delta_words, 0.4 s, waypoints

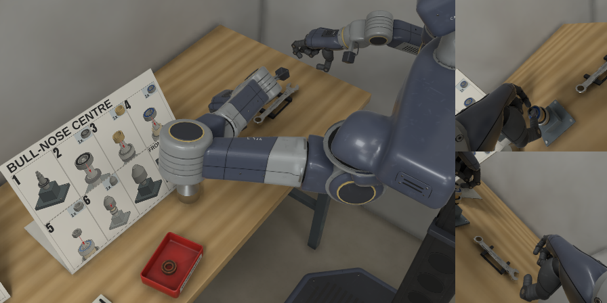R 225 925 1156, -21 96 18, -86 -27 44, 28, tips 16 17 107, 16 77 107, 6 43 74, -10 40 66, -21 39 60. L 9 958 954, 1 100 0, 68 0 -73, 13, tips 19 -27 108, 18 -65 108, 7 -45 63, -10 -42 56, -22 -42 51. Base. Camera 1077, 0 75 67, 100 0 0

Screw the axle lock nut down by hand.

R right 0 close 1t500500500i500500500m500500500r500500500l500500500 L right 2 ccw 36 open 4t499502499i500496500m500501511r500502505l500503508 B500500500
